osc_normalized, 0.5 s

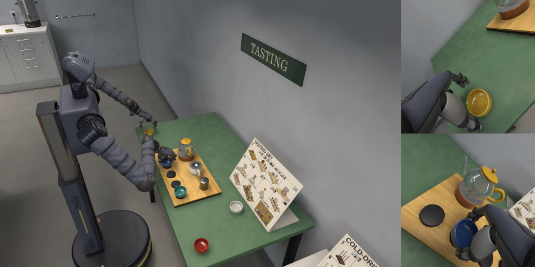R 439 -33 59, 0 0 -100, 100 9 0, 62, tips 15 8 125, 24 85 126, 6 85 126, -10 43 56, -22 41 51. L 417 384 69, 1 0 -100, -97 25 -1, 87, tips 15 5 125, 24 -98 125, 6 -97 126, -10 -40 66, -21 -39 59. Base. Camera 135 -1361 1186, 31 77 -56, 93 -37 0

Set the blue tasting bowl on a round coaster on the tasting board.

[0.000, -0.002, 0.235, 0.000, 0.000, 0.000, -0.68, 0.005, -0.064, 0.000, 0.000, 0.066, -0.004, 0.000, 0.068, 0.001, 0.003, -0.016, 0.018, 0.004, -0.013, 0.032, 0.000, 0.000, 0.000, 0.000, 0.000, 0.000, -0.81, 0.000, 0.000, 0.000, 0.000, 0.000, 0.000, 0.000, 0.000, 0.000, 0.000, 0.000, 0.000, 0.000, 0.000, 0.000, 0.000, 0.000, 0.000]
